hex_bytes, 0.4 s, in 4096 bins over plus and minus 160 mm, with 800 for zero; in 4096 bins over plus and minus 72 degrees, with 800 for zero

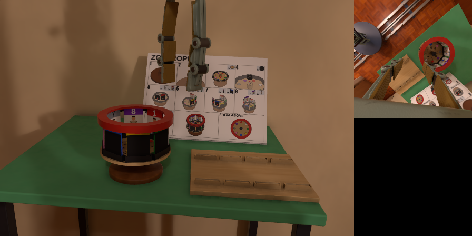R 12 110 651, -2 100 1, -62 -2 78, 75. Camera 377, 1 30 95, 100 -3 0

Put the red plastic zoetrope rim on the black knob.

6405CE61B80C7F88007B1
